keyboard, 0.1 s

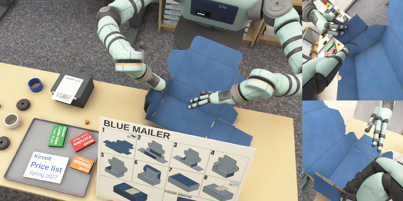R 32 805 580, -1 90 43, 85 24 -47, 0, tips 13 26 103, 17 34 103, 4 36 103. L 225 817 494, 0 100 -1, 100 0 -10, 23, tips 47 -88 62, 22 -121 81, 4 -126 90. Base. Camera 1717, 1 84 54, 100 -2 0

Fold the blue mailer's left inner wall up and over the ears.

L> x1
